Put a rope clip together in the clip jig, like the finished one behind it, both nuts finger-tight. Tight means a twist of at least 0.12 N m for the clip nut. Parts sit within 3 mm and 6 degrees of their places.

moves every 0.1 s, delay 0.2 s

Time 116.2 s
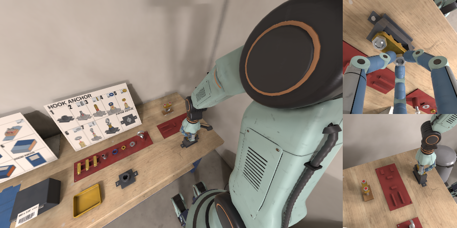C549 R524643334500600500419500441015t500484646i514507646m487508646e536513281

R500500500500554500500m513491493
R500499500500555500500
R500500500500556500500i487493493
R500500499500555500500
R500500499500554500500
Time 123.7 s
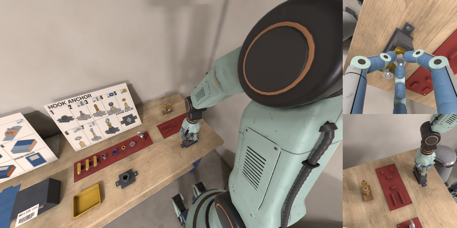C549 R524644334501600500458500591014t500485646i513508645m487508646e536513282

R500499500500555500500
R500500500500555500500
R500500500500555500500
R500500500500555500500
R500500500500555500500
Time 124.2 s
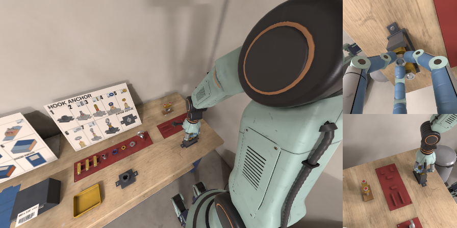C549 R524644334500600500557501582014t500485646i513508645m487508646e536513282

R501499500500555500500
R500499500500555500500
R500500499500554499500
R500500499500554499500
R500500500500555500500
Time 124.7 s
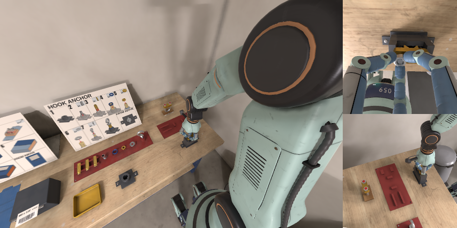C549 R524644334499600500600501492014t500485646i513508645m487508646e536513282

R500500500500555500500
R500500500500552500500
R500500500500532500500
Rm512490493
R500499500500502500500t500509495i490495495m510492494
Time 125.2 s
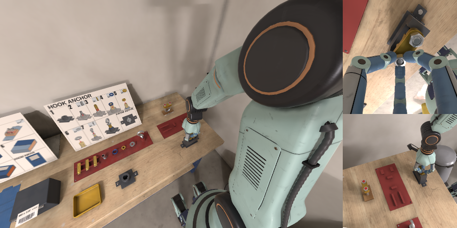C549 R524644334500600500549500413014t500485646i513508645m487508646e536513282

Rt500507497i492496497m508493496
hold
Rt500506497i494497497m506495496
R500500500500499499500t500502499i498499499m502498499
R500500500500496499500t500499500i501500500m499501500
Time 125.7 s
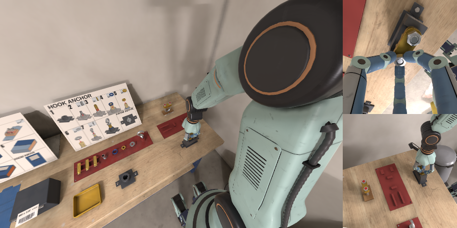C549 R524644334500600500545500411015t500485646i513508646m486507646e536513282

R500500500500484500500t500497500i503501500m498502500
R500500500500469500500t500496500i504502500m497502500
R500500500500456500500
R500500500500449500500t500497500i502501500m497501500
R500500500500446500500t500498500i501501500m498501500
